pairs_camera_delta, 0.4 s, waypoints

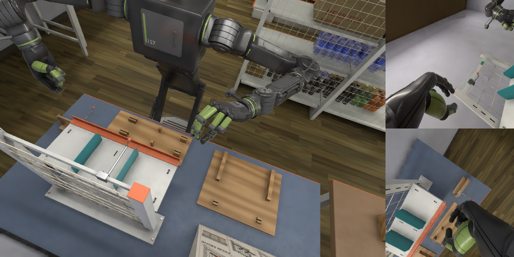R -411 -125 638, 70 67 24, -57 31 76, 5, tips 17 32 106, 18 62 108, 7 44 74, -10 40 66, -21 39 59. L 21 20 513, -63 78 -3, 50 43 75, 22, tips 15 -28 124, 24 -65 126, 6 -65 125, -10 -40 66, -21 -39 59. Base. Camera 1632, 11 -55 -83

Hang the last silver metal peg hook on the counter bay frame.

R: position x=-72 y=-24 z=+106 rotation rx=+0.3 ry=-0.1 rz=+0.0 grip=+1 thumb thumb_x=+0 thumb_y=+0 thumb_z=+0 index index_x=+0 index_y=+1 index_z=+0 middle middle_x=+0 middle_y=+0 middle_z=+0 ring ring_x=+0 ring_y=+0 ring_z=+0 little little_x=+0 little_y=+1 little_z=-1 | L: position x=+0 y=-1 z=+0 grip=+1 thumb thumb_x=+0 thumb_y=+0 thumb_z=+0 index index_x=+0 index_y=+0 index_z=+0 middle middle_x=+0 middle_y=+0 middle_z=+0 ring ring_x=+0 ring_y=+0 ring_z=+0 little little_x=+0 little_y=+0 little_z=+0 | base forward=+0 left=+0 turn_left=+0.0
